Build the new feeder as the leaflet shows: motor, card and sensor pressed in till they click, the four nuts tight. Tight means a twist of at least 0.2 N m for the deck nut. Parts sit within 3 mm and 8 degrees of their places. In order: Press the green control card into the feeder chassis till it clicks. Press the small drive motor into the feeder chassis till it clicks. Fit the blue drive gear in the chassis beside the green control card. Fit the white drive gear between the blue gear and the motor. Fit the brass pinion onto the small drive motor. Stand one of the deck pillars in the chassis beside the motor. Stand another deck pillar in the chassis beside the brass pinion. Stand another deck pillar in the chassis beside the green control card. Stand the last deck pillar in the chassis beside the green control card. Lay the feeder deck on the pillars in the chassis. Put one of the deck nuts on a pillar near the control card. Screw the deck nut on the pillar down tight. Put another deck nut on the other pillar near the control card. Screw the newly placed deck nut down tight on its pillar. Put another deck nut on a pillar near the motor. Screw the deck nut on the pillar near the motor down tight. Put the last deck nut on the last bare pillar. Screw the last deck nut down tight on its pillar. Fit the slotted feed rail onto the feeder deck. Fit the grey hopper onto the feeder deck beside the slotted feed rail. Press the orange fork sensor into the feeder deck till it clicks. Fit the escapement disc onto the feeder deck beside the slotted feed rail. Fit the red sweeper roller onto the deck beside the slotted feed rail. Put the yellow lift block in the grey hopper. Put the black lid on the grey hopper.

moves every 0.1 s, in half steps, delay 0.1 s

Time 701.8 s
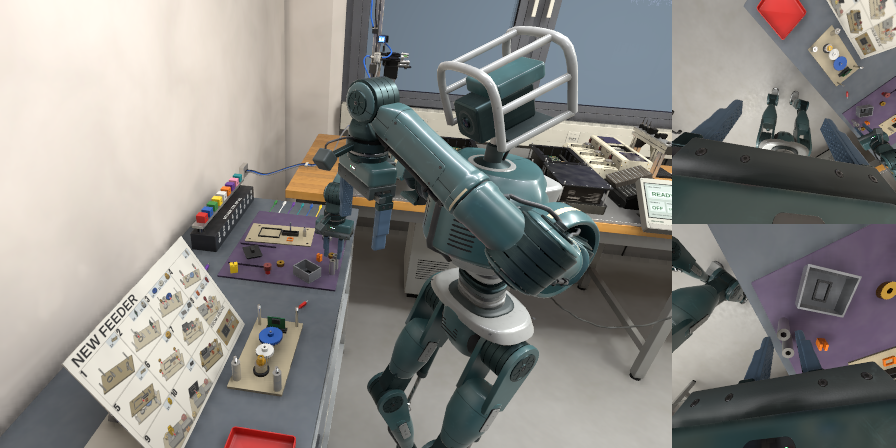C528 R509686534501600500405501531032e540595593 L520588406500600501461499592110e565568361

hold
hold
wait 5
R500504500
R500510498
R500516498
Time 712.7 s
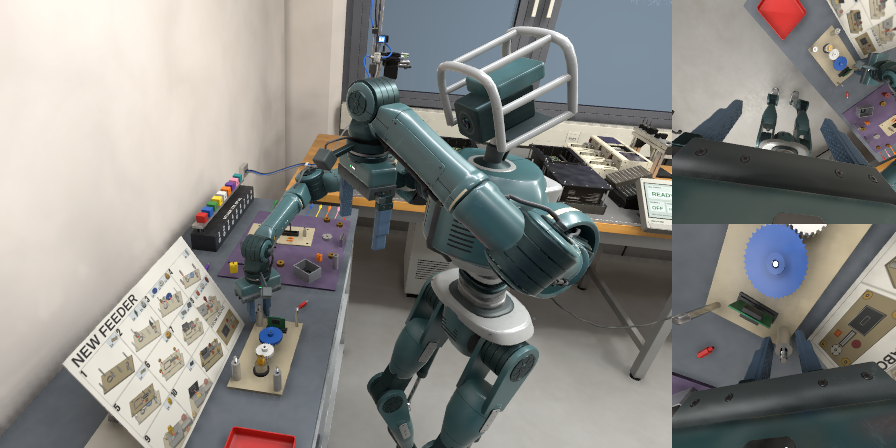C528 R461696470501600501419501441032e491625538 L520589406500600501461499592110e565568361

R500482500
R500466500
R500446500
R509442517500506500500
R527450544500518500500
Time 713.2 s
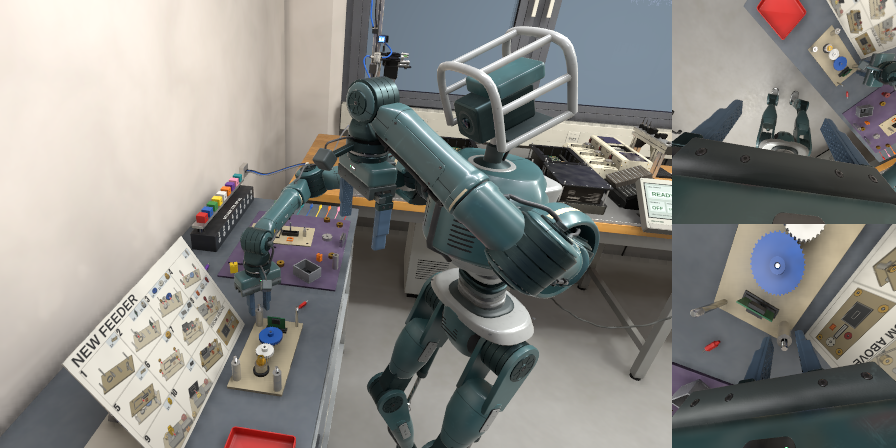C528 R461689471501600501419501441032e491623539 L520588406500600501461499592110e565568361

R544470569502528500500
R550486580500534500500e533480583
R553496581500536498500
R553500583500536498500
R553500583500534498500
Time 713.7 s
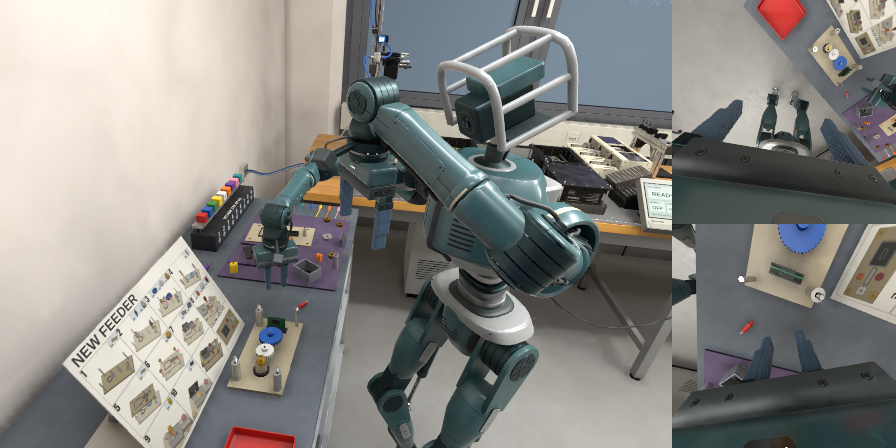C528 R472681488501600500407501464032e498617558 L520588406500600501461499592110e565568361

R553500583500532500500
R555500581502528500500
R556500581502526498500
R558500578500526498500
R560502576500524498500
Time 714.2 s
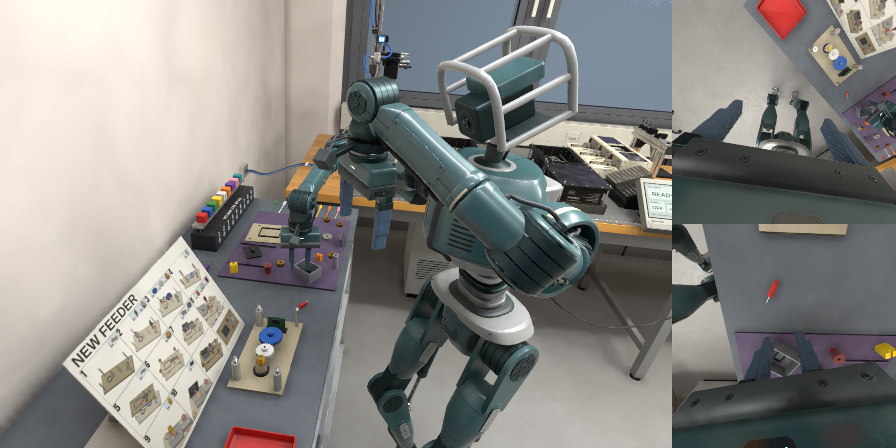C528 R486681510501600500400501492032e514611579 L520588406500600501461499592110e565568361

R560504576500522500500
R560504578500520500500
R560504576502518500500
R556504569502514498500
R548504556500512498500e571462517
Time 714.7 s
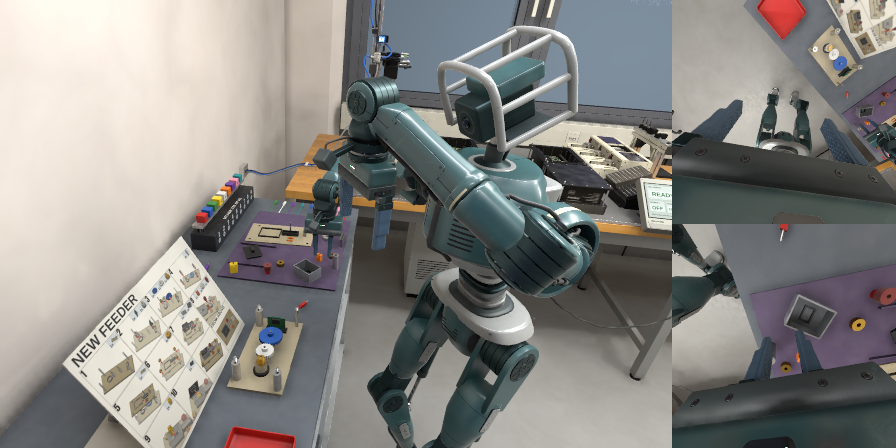C528 R502682531501600500401501512032e537598592 L520588406500600501461499592110e565568361

R537506546500510500500e559472511
R527510533500508500500
R516516521
R508520511
R503514504500502500500
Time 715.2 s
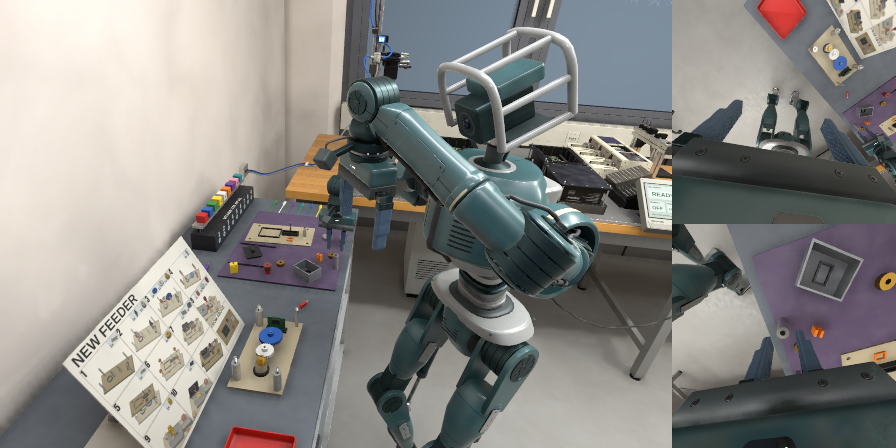C528 R512684542501600499402501520032e549590595 L520588406500600501461499592110e565568361

R500508500
hold
hold
hold
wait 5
R502504500
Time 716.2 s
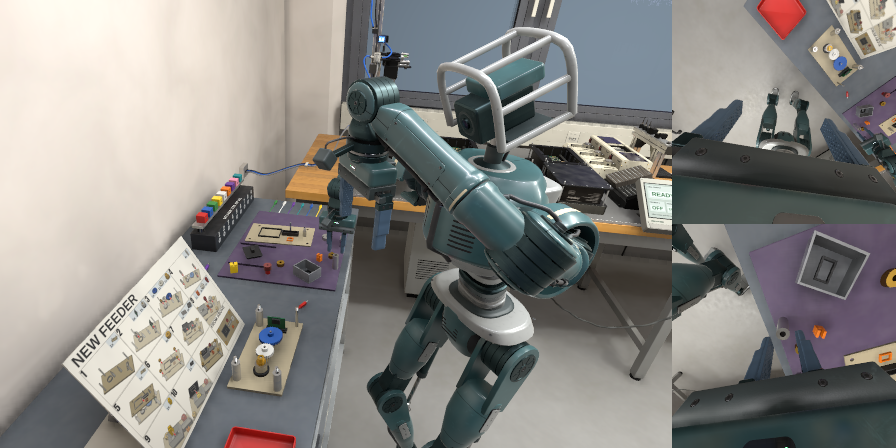C528 R512686542501600499402501521032e549591594 L520588406500600501461499592110e565568361

R502508500
R502516498
R502522498
R502524500
R502524500
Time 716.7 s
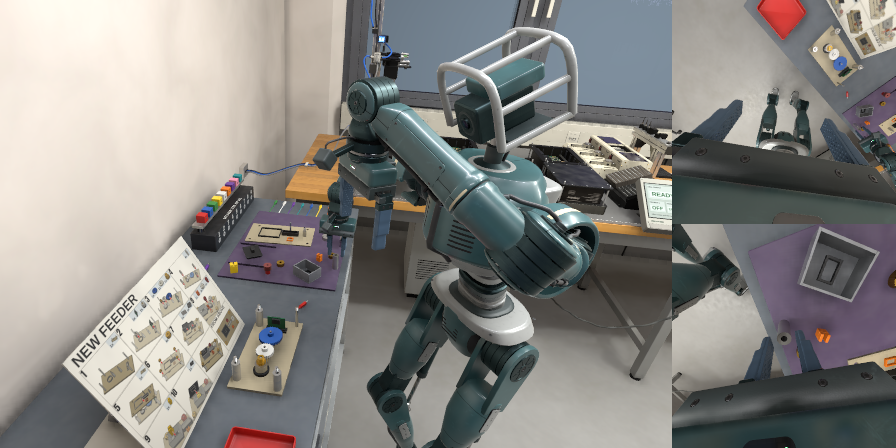C528 R512689542501600499402501521032e546592594 L520588406500600501461499592110e565568361

R500520500
R500516500
R498514500
R500510500
R500506500
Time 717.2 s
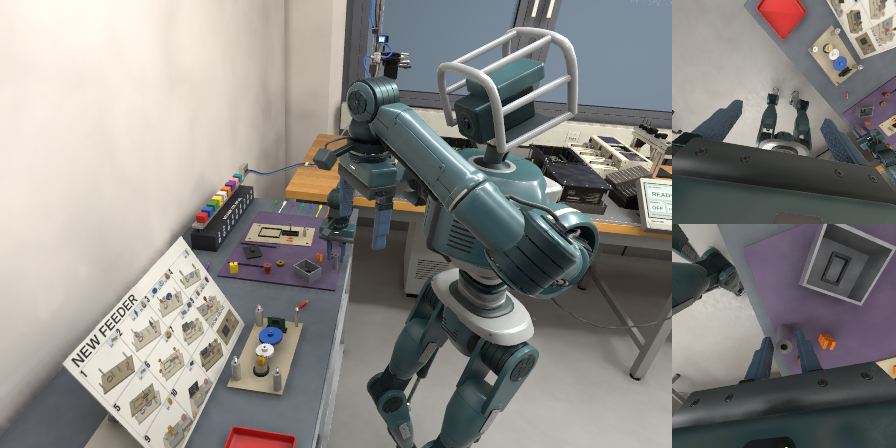C528 R512695542501600499402501521032e543594594 L520588406500600501461499592110e565568361

hold
hold
R500500500500500500468
hold
hold
hold
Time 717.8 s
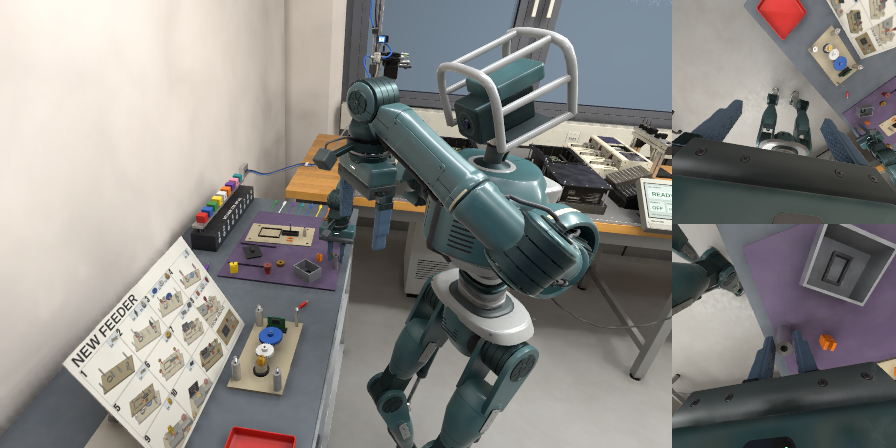C528 R512695542501600499402501521021e543594593 L520588406500600501461499592110e565568361

hold
hold
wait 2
R500490500
R500476500
R500456498
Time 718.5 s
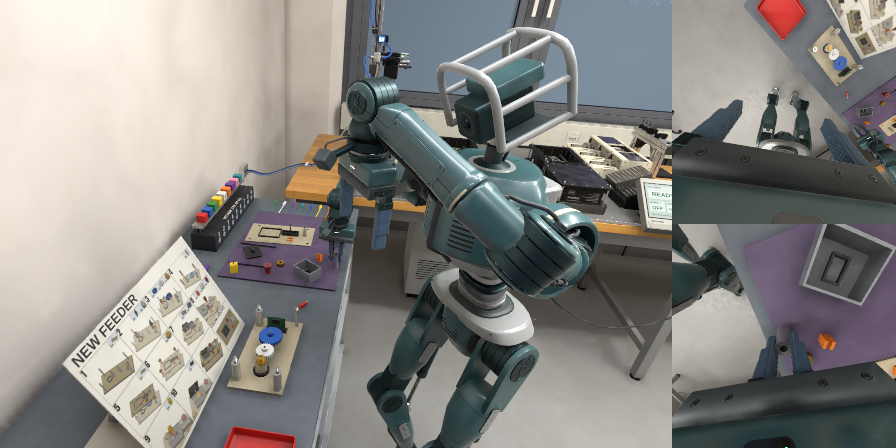C528 R512694542501600499402501521018e543594594 L520588406500600501461499592110e565568361

R497440493
R488442468
R476454441502498500500
R469470423
R467482413500498500500
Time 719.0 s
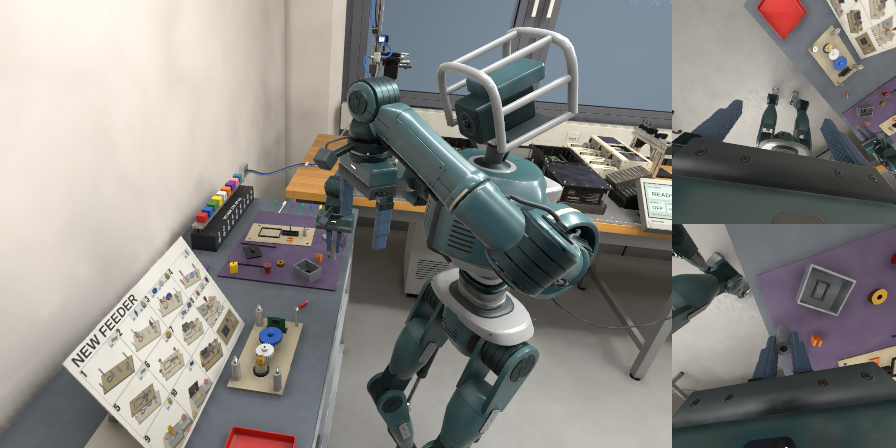C528 R509681533501600500402501520018e544593594 L520588406500600501461499592110e565568361

R468486410498496500500
R468486410
R464486411500498500500e408544445
R464486411500498500500
R464484411
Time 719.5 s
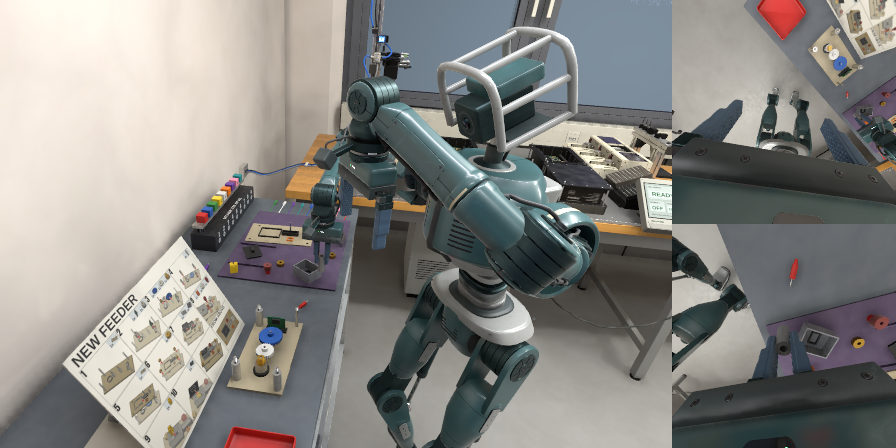C528 R499676509501600500402501518018e520608583 L520588406500600501461499592110e565568361

R469486412500498500500
R467484413
R467486413498498500500
R470490420498498500500
R474494428
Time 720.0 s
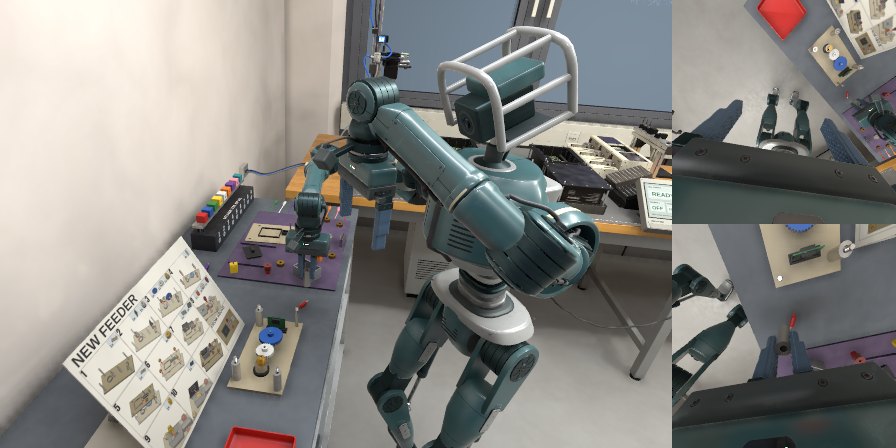C528 R490673485502600500401502516018e500615563 L520588406500600501461499592110e565568361

R480502441500498502500
R485508452
R489510465
R493510477
R495508487
